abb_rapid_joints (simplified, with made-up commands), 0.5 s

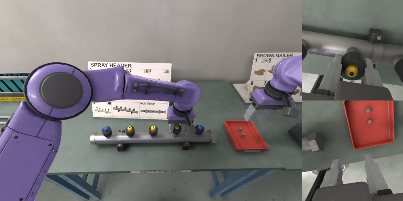R joints 143 75 44 107 -39 -114 65, 454 -394 201, 0 0 -100, -1 -100 0, 40. L joints 123 -12 53 77 -23 -74 87, 457 -110 113, 0 0 -100, 0 -100 0, 36. Torso joints 726. Base. Head 0 46. Camera 131 0 624, 70 0 -72, 0 -100 0
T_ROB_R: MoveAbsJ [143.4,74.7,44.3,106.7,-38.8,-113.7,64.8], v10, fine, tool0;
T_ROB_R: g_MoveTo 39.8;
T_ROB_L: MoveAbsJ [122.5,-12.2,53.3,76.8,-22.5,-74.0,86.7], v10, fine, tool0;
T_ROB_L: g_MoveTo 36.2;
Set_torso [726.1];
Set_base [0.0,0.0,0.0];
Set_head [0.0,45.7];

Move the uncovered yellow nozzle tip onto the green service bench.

T_ROB_R: MoveAbsJ [143.4,74.8,44.3,106.7,-38.9,-113.7,64.8], v10, fine, tool0;
T_ROB_L: MoveAbsJ [124.7,-10.8,55.6,77.0,-20.8,-77.6,87.6], v50, fine, tool0;
T_ROB_L: g_MoveTo 0.0;
Set_base [-0.1,0.0,0.0];
